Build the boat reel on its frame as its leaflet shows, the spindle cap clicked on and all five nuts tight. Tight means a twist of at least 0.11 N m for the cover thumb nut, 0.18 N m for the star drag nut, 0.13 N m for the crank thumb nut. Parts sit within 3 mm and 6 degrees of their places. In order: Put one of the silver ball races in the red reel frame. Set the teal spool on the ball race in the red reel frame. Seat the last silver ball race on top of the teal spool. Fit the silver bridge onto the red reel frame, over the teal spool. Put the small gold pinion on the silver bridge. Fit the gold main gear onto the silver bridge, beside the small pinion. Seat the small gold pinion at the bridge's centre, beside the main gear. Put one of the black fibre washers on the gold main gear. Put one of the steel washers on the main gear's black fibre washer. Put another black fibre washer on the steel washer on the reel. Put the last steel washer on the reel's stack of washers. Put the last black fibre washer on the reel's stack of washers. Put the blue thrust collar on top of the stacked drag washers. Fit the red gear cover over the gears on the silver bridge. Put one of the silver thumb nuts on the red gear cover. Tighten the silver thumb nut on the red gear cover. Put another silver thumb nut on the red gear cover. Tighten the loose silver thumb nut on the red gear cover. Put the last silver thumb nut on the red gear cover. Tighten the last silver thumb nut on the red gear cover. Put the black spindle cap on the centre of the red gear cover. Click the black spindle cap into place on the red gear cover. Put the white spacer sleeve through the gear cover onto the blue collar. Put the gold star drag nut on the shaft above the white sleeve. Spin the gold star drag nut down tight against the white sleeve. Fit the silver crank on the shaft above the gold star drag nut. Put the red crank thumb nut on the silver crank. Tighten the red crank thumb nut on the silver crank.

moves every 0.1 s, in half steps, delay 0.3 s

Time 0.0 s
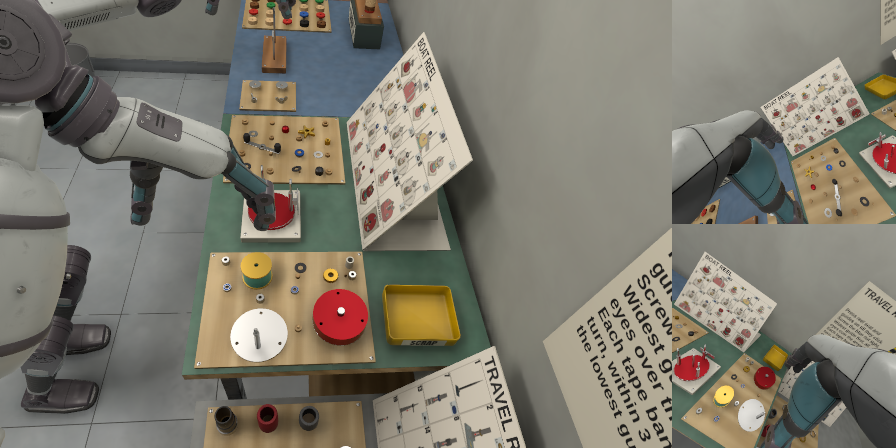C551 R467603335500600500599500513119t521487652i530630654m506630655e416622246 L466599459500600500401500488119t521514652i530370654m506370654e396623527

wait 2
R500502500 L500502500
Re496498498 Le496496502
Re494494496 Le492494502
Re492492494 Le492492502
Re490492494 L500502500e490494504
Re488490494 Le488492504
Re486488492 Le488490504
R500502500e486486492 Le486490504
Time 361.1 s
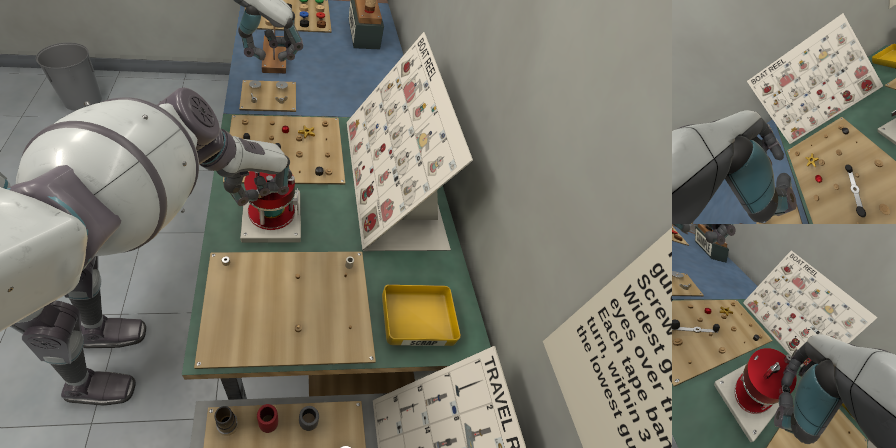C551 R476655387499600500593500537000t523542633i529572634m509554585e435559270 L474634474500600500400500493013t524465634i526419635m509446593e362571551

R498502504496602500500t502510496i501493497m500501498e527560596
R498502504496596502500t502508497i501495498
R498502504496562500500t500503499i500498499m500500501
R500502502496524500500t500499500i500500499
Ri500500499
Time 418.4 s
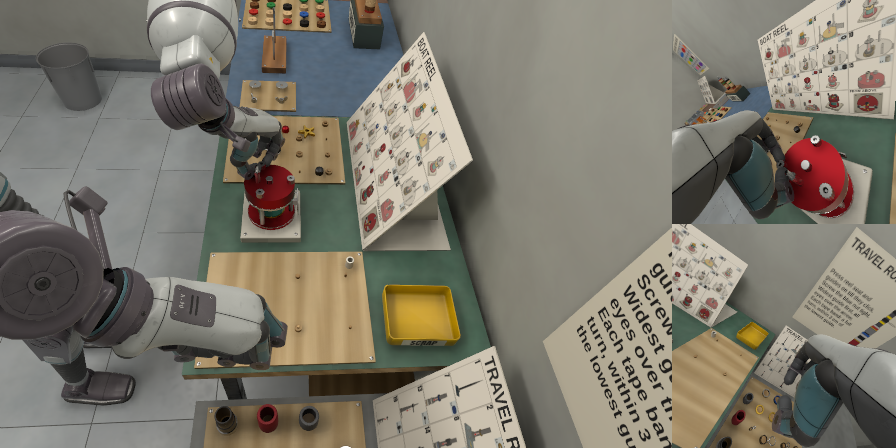C551 R479625299500600500600500507010t524537633i526579635m509555592e369544220 L474655407500600500443500418000t524457632i527427634m509445592e431573492

L504498504498604500500t502488495i502510496m500500496e461440580
L504498502498602500500t502491497i501507497m500500496
L504498502498602500500t502493498i500506498m500500496e459440566
L504498504498604502500t502494499i500504499m500500496
L506498508496580500500t500498500i500501500m500500499e480440532
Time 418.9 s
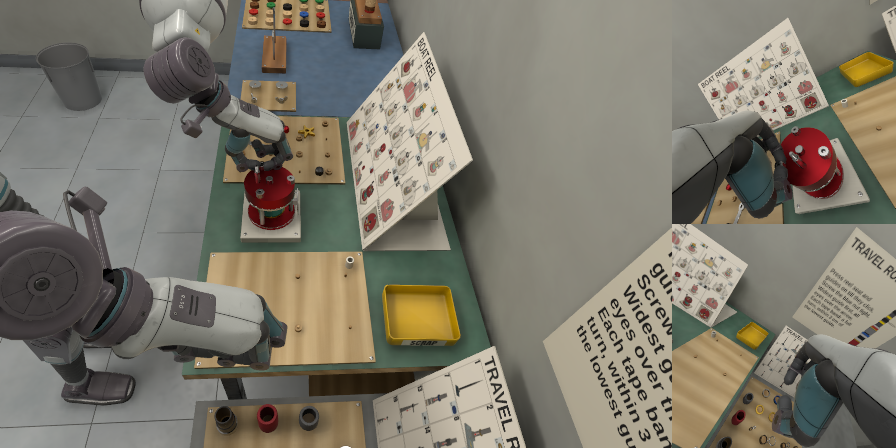C551 R479625299500600500600500507010t524537633i526579635m509555592e369544220 L475655407500600500405500470000t523454631i528431632m508446589e426560507

L508498508496540500500t498502500i500497500m500500503e490466518
Lt498502500i500497500m500500504e494490508
Lt499503500i500495501m500500504
L506498506t500504500i499494501m500500503
Lt500505501i499494501m500500503
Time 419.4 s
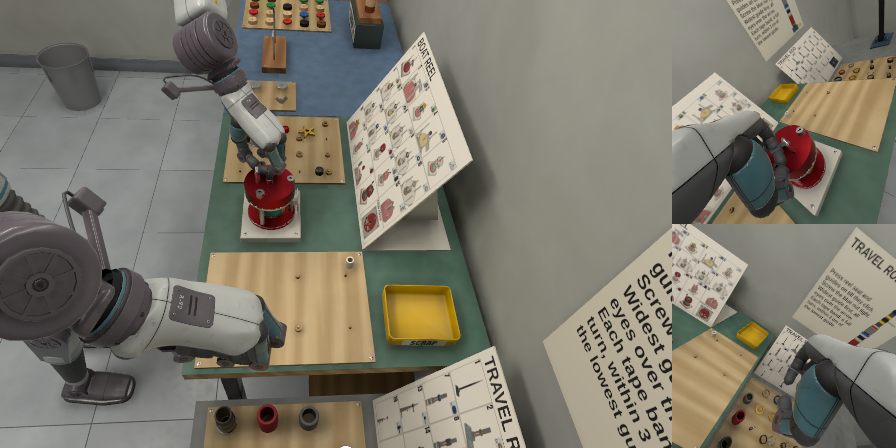C551 R478625298500600500600500507010t524537633i526579635m509555592e369544220 L474655406500600501414500550000t525455632i528431633m509446585e421547516

L500500500498500500500t500505501
Lt500502500
Lt500501500m500500501
L500500500i499499500m500500501
L500500500500478500500m500500502
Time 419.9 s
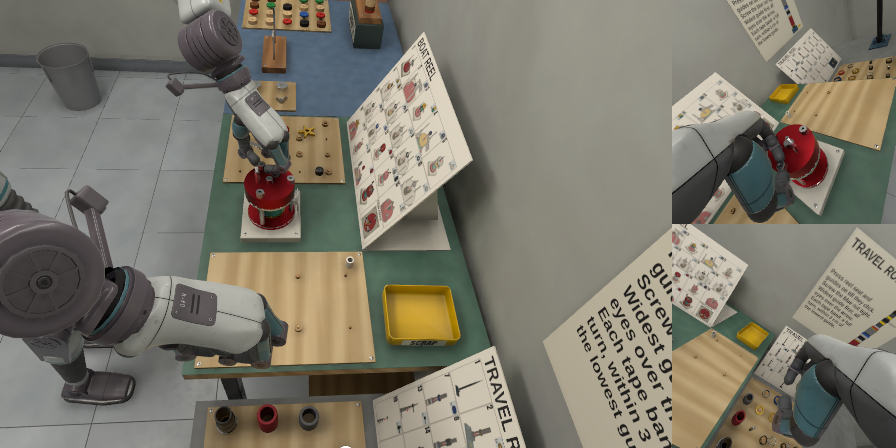C551 R479625299500600500600500507010t524537633i526579635m509555592e369543220 L476655407500600500414500550006t524461633i527424635m509446590e420546517

L498502502500438500500e508546486
L496504502500408500500
L496500500502398500500i500499501e534560446
L496502498502398500500
L496502496504398500500e545554418
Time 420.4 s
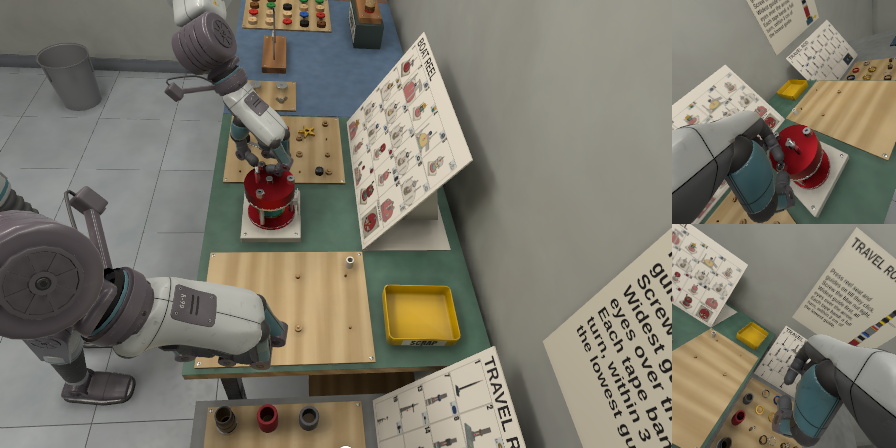C551 R479625299500600500600500507010t524537633i526579635m509555592e369543220 L476655407499600499405500532008t524462633i526422634m509446592e420551517

L494504498504396500500
L496502498504396500500e535560412
L496502498504420502500t501497501i500503501
L496502496506460502500t500495501i500504501
Li500505500
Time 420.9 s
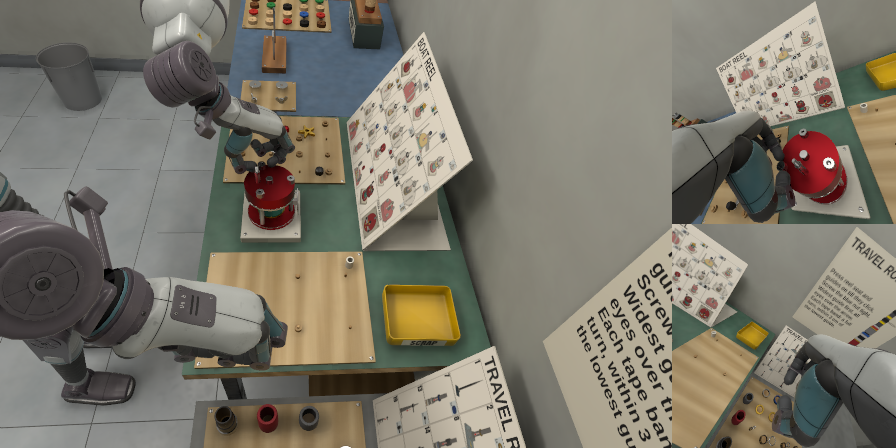C551 R479625299500600500600500507010t524537633i526579635m509555592e369544220 L475655407500600498418499443008t524462633i527422635m509446593e428567501

Lt500496500
Lt501497498i501504498
Lt502489495i502511495m500500497
Lt502483491i503517491m500501496
hold
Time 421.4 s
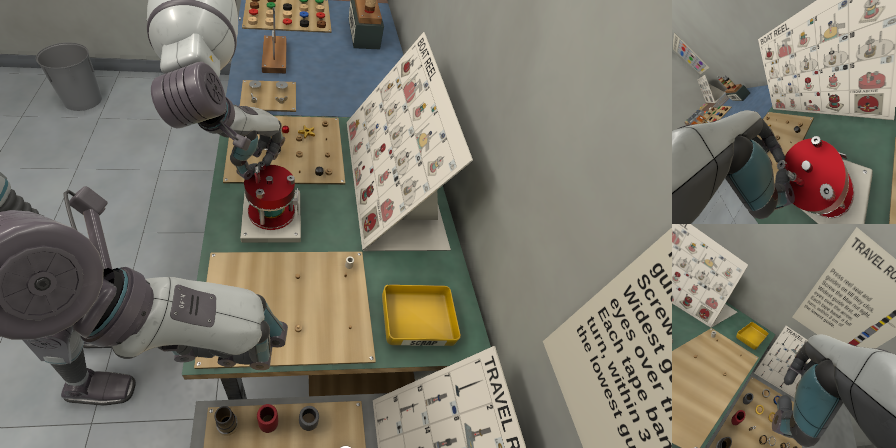C551 R479625299500600500600500507010t524537633i526579635m509555592e369544220 L474655407500600500444500417003t524459634i527426635m509446593e431573492

L502498500500522500500t502489495i502510495m500500496
L502498502498562500500t502493498i501506498m500500496e488458548
L502498502498592500500t503494499i501505499m500500496
L502498504498602500500t502496499i500503499m500500496e467438580
L502500504498602502500t502496500i500501500m500500496
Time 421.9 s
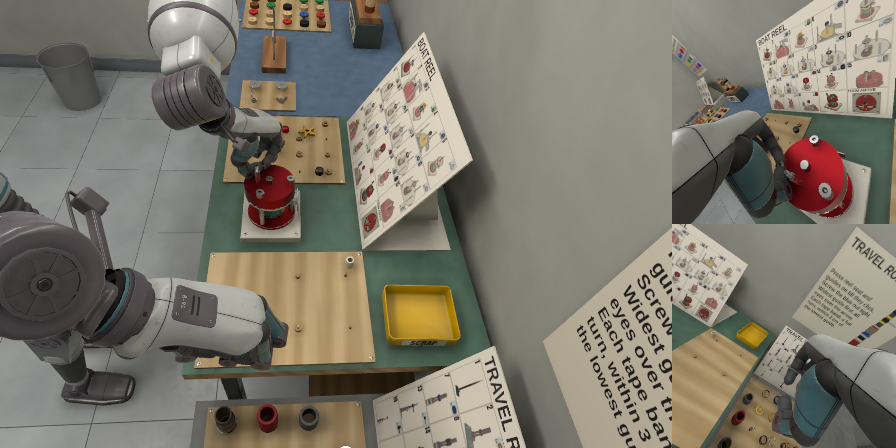C551 R479625298500600500600500507010t524537633i526579635m509555592e369544220 L474655407500600500439500421000t523454631i528432633m509446589e431572493

L502500506498602502500t501498500i500502500m500500496e455442578
L502500508498604500500t500498500i500501500m500500496e457440572
L504500510496604500500t499499500i500500501m500500499e466434556
L506500510496580500500t499499500i500499500m500500501e478446536
L508500512496538500500t498502501i499496501m499500506e486472518
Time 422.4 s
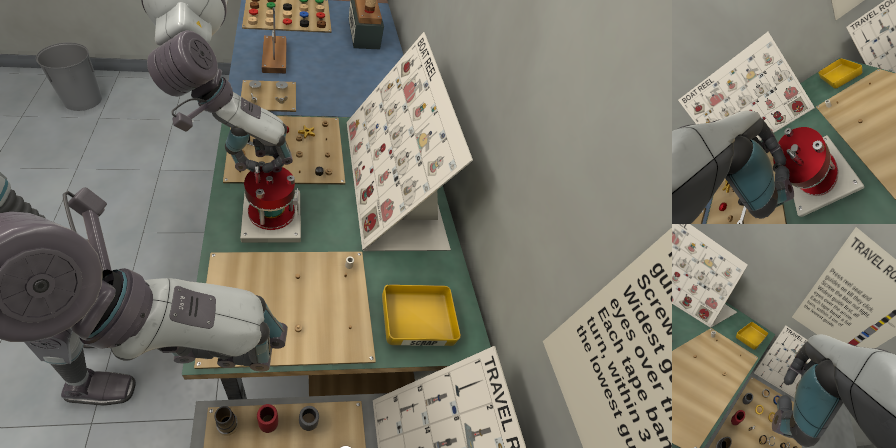C551 R479625298500600500600500507010t524537633i526579635m509555592e369544220 L475655406499600501400499497000t525455632i528431634m509445583e424557510

L508500510496510500500t499505501i499493501m499501509e492490510
Lt499505501i499492501m499501509e494498508
Lt499504500m500500507
hold
hold
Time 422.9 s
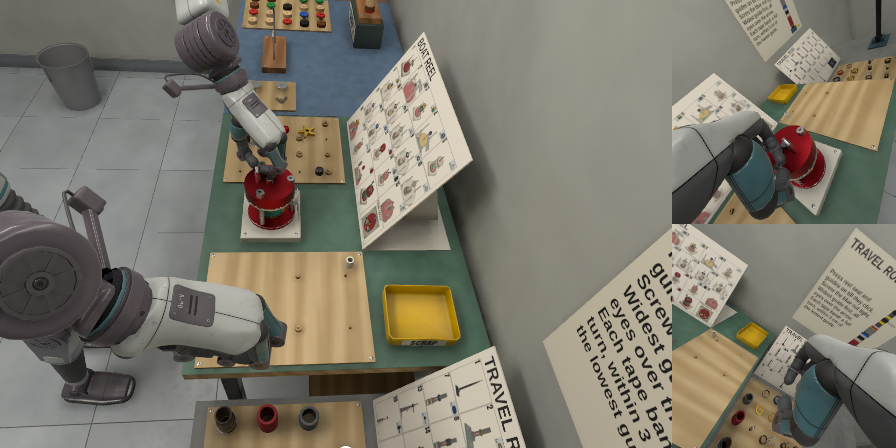C551 R479625299500600500600500507010t524537633i526579635m509555592e369543220 L475655406500600501414500551001t525458633i527427635m509446586e420547517

hold
hold
hold
hold
hold
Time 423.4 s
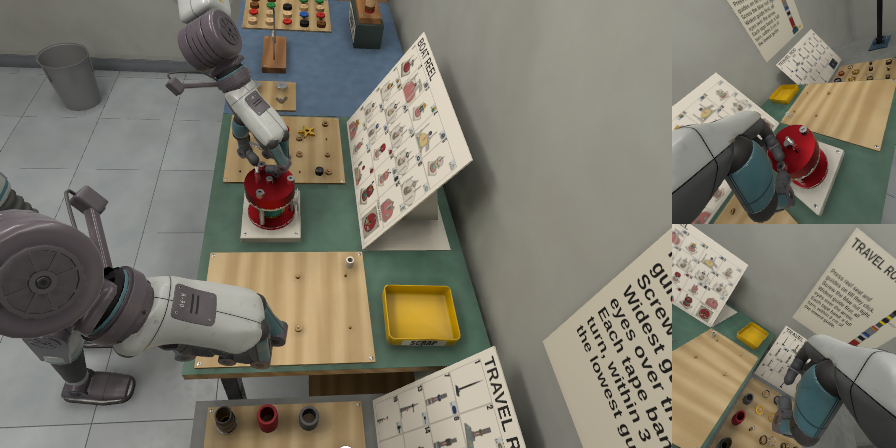C551 R479625299500600500600500507010t524537633i526579635m509555592e369544220 L476655407500600500414500550008t524462633i527422635m509446593e419547518

hold
L498502500502458500500e504534492
L498502500502416502500
L496504500500398500500e526568456
L496502500502398498500
L496502498504398500500e543556424
L496504498504396500500e543556414
